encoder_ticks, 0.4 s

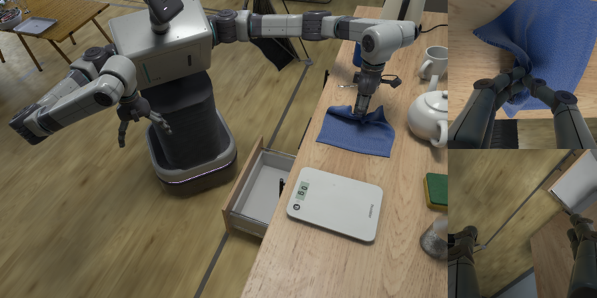R joints 119 45 -64 104 -83 116 151, 564 -171 876, 0 0 -100, 0 100 0, 126, tips 0 -75 146, 12 74 147, -12 74 147. L joints 122 57 -69 59 -98 107 -42, 744 480 850, 6 -6 -100, 73 -68 9, 0, tips 0 9 146, 12 -4 148, -12 -5 147. Torso joints 23. Camera 1327 -98 1576, -65 14 -75, 34 93 -12
3406,2563,1321,3235,1109,3364,3764,126,0,-75,146,12,74,147,-12,74,147,3433,2698,1266,2719,936,3270,1570,0,0,9,146,12,-4,148,-12,-5,147,23

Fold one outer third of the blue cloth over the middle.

3406,2563,1321,3236,1109,3363,3764,126,0,-75,146,12,74,147,-12,74,147,3405,2714,1266,2740,942,3244,1575,0,0,-20,128,12,20,133,-12,17,134,23
